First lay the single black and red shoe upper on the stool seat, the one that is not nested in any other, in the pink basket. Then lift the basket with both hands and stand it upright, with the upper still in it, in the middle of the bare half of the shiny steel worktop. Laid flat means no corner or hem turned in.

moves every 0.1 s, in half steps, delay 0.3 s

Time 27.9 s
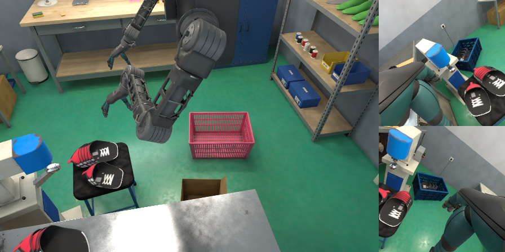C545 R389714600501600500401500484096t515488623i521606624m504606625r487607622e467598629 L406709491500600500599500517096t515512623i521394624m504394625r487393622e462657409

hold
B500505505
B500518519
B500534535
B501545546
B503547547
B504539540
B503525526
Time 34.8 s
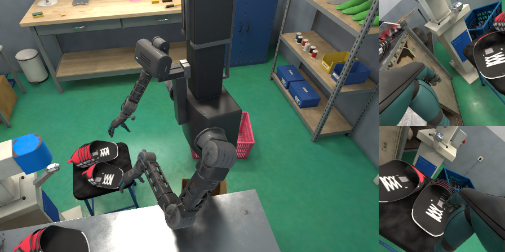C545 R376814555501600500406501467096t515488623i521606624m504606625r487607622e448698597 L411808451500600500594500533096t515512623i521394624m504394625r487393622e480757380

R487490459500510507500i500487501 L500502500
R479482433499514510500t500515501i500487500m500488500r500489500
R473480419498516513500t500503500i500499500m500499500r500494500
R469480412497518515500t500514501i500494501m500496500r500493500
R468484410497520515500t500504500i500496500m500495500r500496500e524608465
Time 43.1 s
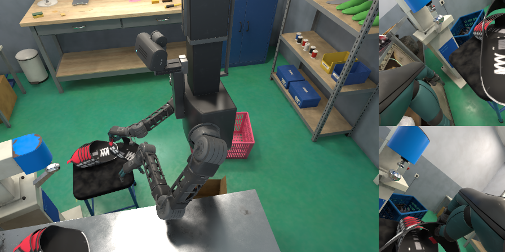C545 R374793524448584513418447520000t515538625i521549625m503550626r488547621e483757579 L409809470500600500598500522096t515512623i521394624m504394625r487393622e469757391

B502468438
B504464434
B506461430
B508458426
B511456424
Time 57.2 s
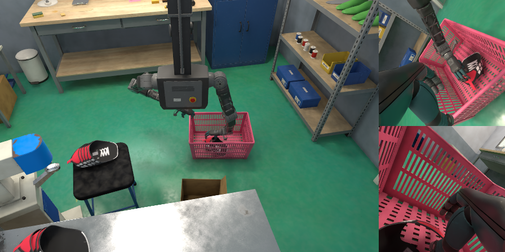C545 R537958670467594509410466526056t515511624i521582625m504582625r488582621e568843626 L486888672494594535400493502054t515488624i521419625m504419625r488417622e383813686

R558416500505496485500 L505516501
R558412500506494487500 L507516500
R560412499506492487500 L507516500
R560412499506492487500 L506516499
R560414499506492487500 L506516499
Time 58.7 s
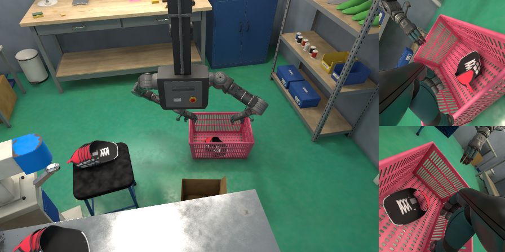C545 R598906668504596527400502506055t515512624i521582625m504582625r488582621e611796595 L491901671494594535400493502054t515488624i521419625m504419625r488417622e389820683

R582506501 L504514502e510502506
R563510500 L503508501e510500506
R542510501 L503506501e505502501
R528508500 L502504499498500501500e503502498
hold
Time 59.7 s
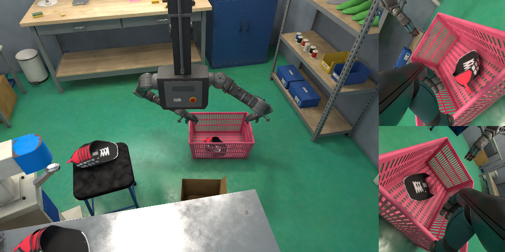C545 R627905668508594533400508502055t515512624i521582625m504582625r488582621e612799600 L492905671494594534400493503054t515488624i521419625m504419625r488417622e393822683

R498520501 L498520501
R497542502501500502500t500505500i500495500m500495500r500495500 L497542502t500494500i500505500m500504500r500505500
R496560505t500504500i500495500m500495500r500495500 L495560503t500496500i500504500m500504500r500505500
R494570506t500504500m500495500r500495500 L495570503t500497500i500504500m500504500r500505500
R496566505500502500500i500496500m500495500r500495500 L496566505t500497500i500504500m500504500r500505500e515522482
R498556504t500504500i500496500m500495500r500495500 L496556505502500499500t500497500i500504500m500504500r500505500e514518485
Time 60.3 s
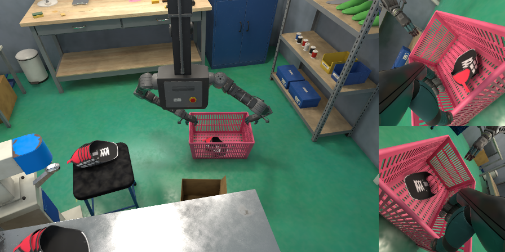C545 R627911669507594534400507502045t515517624i521577625m504576625r488577621e611802602 L492911671494594534400493503043t515482624i521424625m504423625r488423622e393824681

R497542502t500504500i500496500m500495500r500495500 L498544504t500496500i500504500m500504500r500505500e511514487
R497532502502500499500t500504500i500496500m500495500r500495500 L498532501t500496500i500504500m500504500r500505500
R500518500t500504500i500496500m500495500r500495500 L500516500t500496500i500504500m500504500r500505500
Rt500504500i500496500m500495500r500495500 Lt500496500i500504500m500504500r500505500
Rt500504500i500496500m500495500r500495500 L500500500t500496500i500504500m500504500r500505500
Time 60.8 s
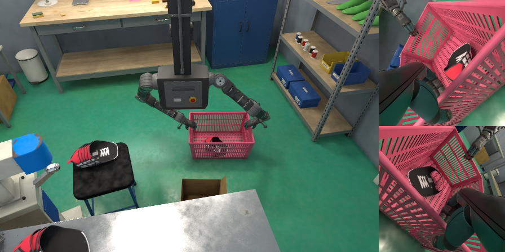C545 R626926670507594534400507502032t515522624i521570625m504568625r488569621e606815611 L491927672494594535400493502032t515477624i521430625m504429625r488431622e396829676

Rt500504500i500496500m500494500r500495500 Lt500496500i500504500m500504500r500505500
Rt500504500i500496500m500494500r500495500 L500500500t500496500i500504500m500504500r500505500
Rt500504500i500496500m500494500r500495500 Lt500496500i500504500m500504500r500505500
Rt500504500i500496500m500494500r500495500 Lt500496500i500504500m500504500r500505500
Rt500505500i500496500m500494500r500495500 Lt500496500i500504500m500504500r500505500
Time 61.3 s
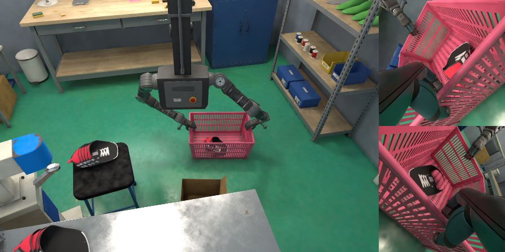C545 R626928670507594535400507502019t515528624i521564625m504560626r488561621e605816612 L491928672494594535400493502020t515471624i521436625m504436625r488438622e397830675

Rt500505500i500496500m500499499r500495500 Lt500496500i500504500m500504500r500506500
Rt499505500i500496500r500495500 Lt500495500i500504500m500504500r500505500
Rt499500500i500496500 Lt500497500i500504500m500504500
Ri500495500r500499500 Lt500501500i500504500m500504500r500501499
Ri501497500r500500499 Lt500500499i500505500m500504500
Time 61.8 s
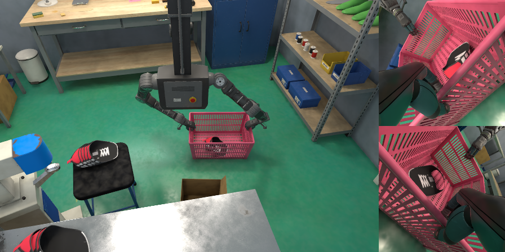C545 R626928670507594535400507502008t515534625i521558625m504555626r488553622e605816612 L490928672494594535400493502009t515466625i521443625m504442625r488447622e397830675

Rt502517494i500493497m501496498r500497499 Li500500499m500505500
Rt504533486i499484492m501491496r501495498 Lt501483495i499508497m500503499r500502499
Rt506543476i498477487m501487493r501494497 Lt503467486i499516492m500506496r501503499
Rr501492497 Lt506455475i498524488m501510493r501505498
Ri498477488r501493497 Lt506458476i498524487m501511493
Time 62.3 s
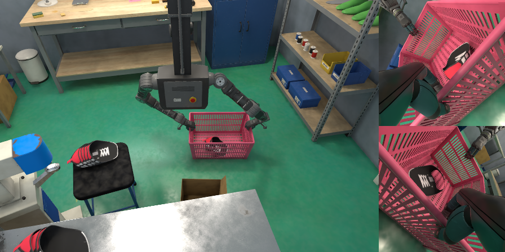C545 R626928670507594535400507502004t515536624i521555625m504555625r487553622e605816612 L491928672494594535400493502006t515467624i521446625m504447626r487448621e397830676

Lt505458476r501505497
Rr502493497 Lm500511494
Li498524487
L504500500
L504500500500498500500
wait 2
R500482500 L504482500
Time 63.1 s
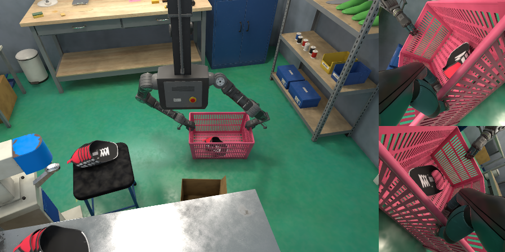C545 R626928670507594535400507502002t516537624i521554625m505554624r488552622e605816612 L491928672494594534400493503002t515464624i521447625m504447624r488449621e397830676

R500458500 L502458499
R498426501e524446454 L501424502
R491402505e528428446 L494402506e468458535
R474394515e527422451 L476396514e454446536
R452400526 L456402524e441438530
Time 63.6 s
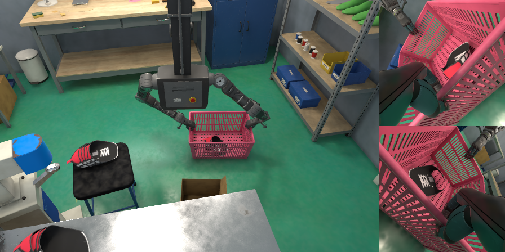C545 R626924670507594535400507502002t516537624i522554625m505554624r488552622e607813610 L490924672494594534400493502002t515464624i521447625m504447624r488448621e395829677

R435412531501500502500e509450464 L440410533
R424422536e489486462 L430414535
R422426537e472516461 L426420537
R420428538e464532466 L425426538
R421430540e460544475 L426428539
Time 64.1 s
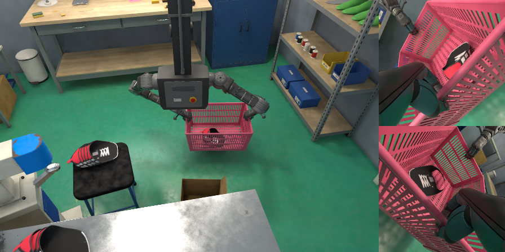C545 R618899674508594534400507502002t516537624i521554625m505553624r488552622e612795597 L482900676494594534400493502002t515464624i521447625m504447624r488448621e382814684

R422430541i498479489r501492496e458552483 L426428539
R422432541e466546494 L424430540501500502500
R420432542e491524508 L422430541e432420436
R422430541 L424430540e429436412
R423430539500500500500 L425430538e438444399
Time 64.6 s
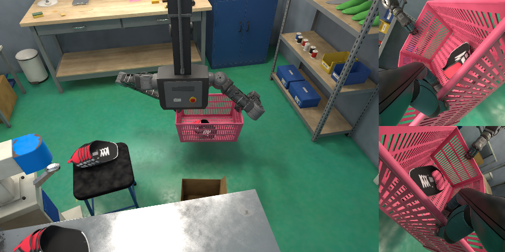C545 R597880684507594534400507502002t516537624i521554625m505553624r488552622e603803589 L462880686495594534400494502002t515464624i521447625m504447624r488448621e361791681

R423430539 L425430538498500501500r500504498e448450396
R422430541 L424428540e461458398
R422428541 L425426542e471470401
R426426539 L427422541
R432420534 L433418535
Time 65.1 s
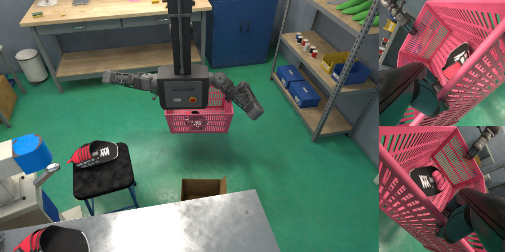C545 R576862695507594534400507501002t516537624i521554625m505553624r488552622e605805594 L441863696494594534400493502002t516464624i521446625m504447624r488449620e344774659

R439412531 L441410530
R450404525 L451404524
R459400522 L460396523
R470394516 L472392516
R481390511 L483388510
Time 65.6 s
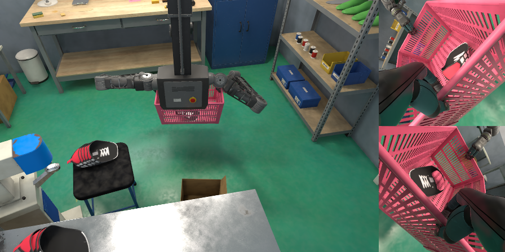C545 R557842705507594534400507501002t516537624i521554625m505553624r488551622e614802611 L422842706494594534400493502002t515464624i521447625m504447624r488449620e339768635

R490388506 L491388505
R498388504t504541476m500489494 L498386504
R501388502 L501386502
R501390502 L502388503501498502500
R499402503 L501402502
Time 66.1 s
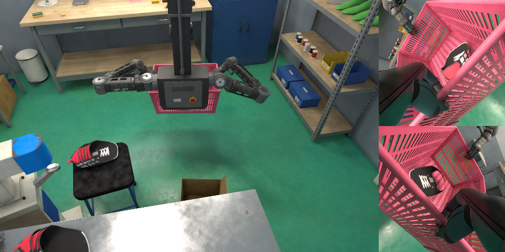C545 R550814708507594534400507501002t516537624i521554625m505553624r488551621e621793626 L415814710495594534400494502002t515464624i521447625m504447624r488449620e339767627

R499418503 L501418502
R501438502 L503436501
R501454502 L503452501
R500474504 L500472500
R500488504
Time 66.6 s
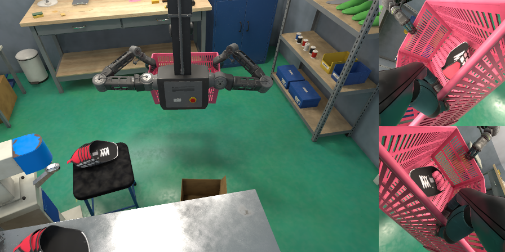C545 R550788708507594534400508501002t515537624i521554625m504553624r488551621e625777635 L415788710494594535400493501002t515464624i521447625m504447624r488449620e339765632

hold
hold
L503496501
R501492502e501494497 L503492501e500496504
R501484502e501486497 L501484502e500488504
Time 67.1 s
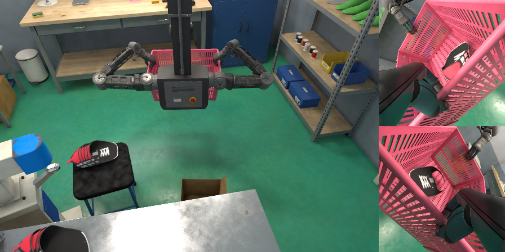C545 R550782708507594534400507501002t515537624i521554625m504553624r488551622e625772636 L415782710494594535400493502002t515464624i521447625m504447624r488449620e339764634

R499474503e500476500 L501472502e499476503
R500464504e500466500 L501464502e499466503
R500456504e500460500 L501456502e500460504
R500450504e500454500 L503448501e500458504
R500448504e500450500 L503446501e500456504
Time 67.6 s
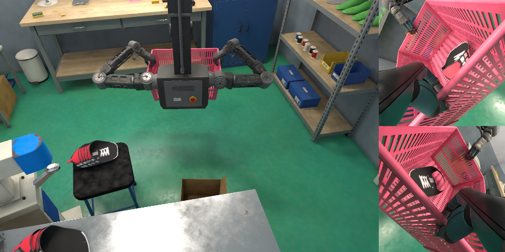C545 R550779708507594534400507501002t515537624i521554625m504553624r488551621e625769635 L415779710494594535400493502002t515464624i521447625m504447624r488449620e339761634

R501450502e500452500 L501450502e500454504
R501454502t504541477i499480490m501490495r501492495e500456500 L501454502e501454502
R499456503e500458500 L502456499e500456500
R500454504e500458500 L502454499e501456502
R499452503r500493496e500456500 L501452502e499456503
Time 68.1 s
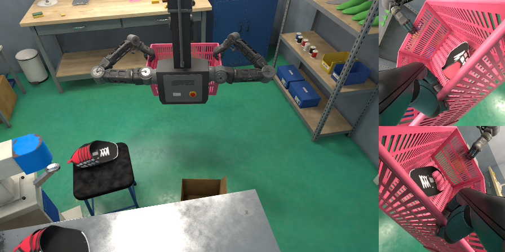C545 R550767708507594534400507501002t515537624i521554625m504553624r488551622e625757636 L415767710494594535400493502002t515464624i521447625m504447624r488449620e339750635

R499452503e500456500 L501452502e499454503
R501452502e500454500 L503452501e499454503
R502452503e500454500 L503452501e499454503
R500452504e500454500 L503450501e499454503
R499452503e500454500 L501450502e499454503
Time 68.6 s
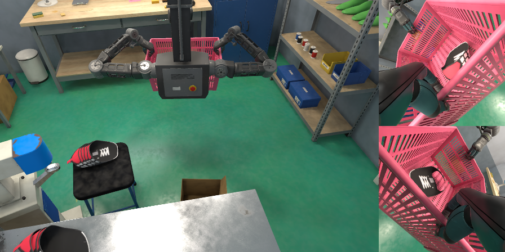C545 R550755708507594534400507501002t515537624i520554625m504553625r487552621e625745636 L415755710494594535400493502002t515464624i521447625m504447624r488449620e339738635

R499452503e500454500 L501450502e499454503
R499452503e500456500 L503454501e501454502
R502452503e500456500 L503454501e500452500
R502452503e501454497 L503452501e501452502
R499454503e499456498 L502454499e501454502
